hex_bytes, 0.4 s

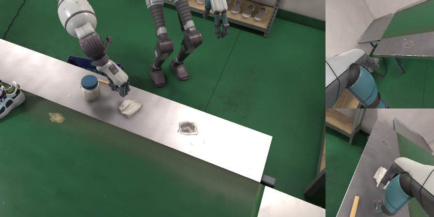R -156 1149 957, -6 100 3, 80 6 -60, 20, tips 21 30 153, 23 85 155, 9 54 93. L 259 944 1185, 0 100 0, -37 0 93, 119, tips 22 14 152, 30 -130 154, 6 -130 154. Camera 1997, 3 80 60, 100 -4 0

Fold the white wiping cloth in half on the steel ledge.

83C8E976B7A68198C2FFF80189680281379B804800800800801800800800800800000800800800800800800800800800
